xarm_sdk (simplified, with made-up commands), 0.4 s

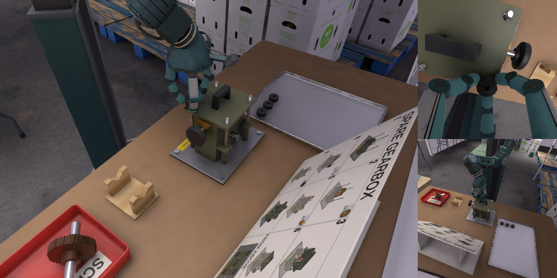R 187 -359 166, 0 0 -100, -87 -48 0, 28, tips 0 -22 153, 19 11 153, -19 11 153. Base. Camera 120 -893 571, 14 69 -70, 98 -19 1
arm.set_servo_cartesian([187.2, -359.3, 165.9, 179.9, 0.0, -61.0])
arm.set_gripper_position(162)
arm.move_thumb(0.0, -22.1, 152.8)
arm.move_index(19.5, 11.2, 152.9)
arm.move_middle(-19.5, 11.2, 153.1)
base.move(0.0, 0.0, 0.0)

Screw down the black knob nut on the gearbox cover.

arm.set_servo_cartesian([187.0, -359.4, 166.0, 179.8, 0.0, -64.3])
arm.set_gripper_position(52)
arm.move_thumb(0.0, 3.1, 138.5)
arm.move_index(-10.7, -6.4, 131.4)
arm.move_middle(12.0, -7.1, 130.7)
